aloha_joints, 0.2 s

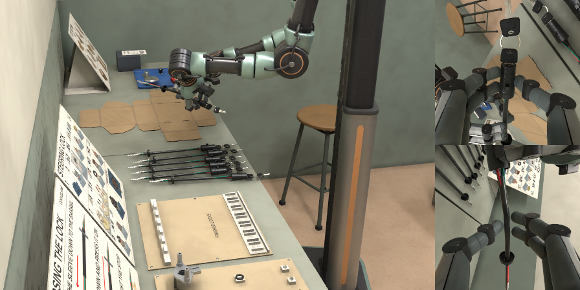R joints -4 -7 75 81 -57 -112, 479 12 181, 48 85 -21, -1 24 97, 10, tips 0 -14 145, 12 13 147, -12 13 147. L joints 4 -3 87 40 -100 -117, 404 65 167, -16 -66 -73, 46 60 -65, 15, tips 0 16 144, 12 -16 146, -12 -16 146. Torso joints 931. Base. Camera 212 1824 804, 7 -91 -41, -100 -8 1
[0.074, -0.047, 1.512, 0.694, -1.742, -2.049, 0.12, 0.000, 0.016, 0.144, 0.012, -0.016, 0.146, -0.012, -0.016, 0.146, -0.074, -0.116, 1.310, 1.413, -0.993, -1.963, 0.08, 0.000, -0.014, 0.145, 0.012, 0.013, 0.147, -0.012, 0.013, 0.147, 0.931, 0.000, 0.000, 0.000]

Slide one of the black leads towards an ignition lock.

[0.074, -0.047, 1.513, 0.694, -1.742, -2.049, 0.00, 0.000, -0.005, 0.134, 0.012, 0.003, 0.137, -0.012, 0.004, 0.137, -0.075, -0.116, 1.312, 1.414, -0.994, -1.962, 0.10, 0.000, -0.016, 0.146, 0.012, 0.013, 0.147, -0.012, 0.013, 0.147, 0.931, 0.000, 0.000, 0.000]
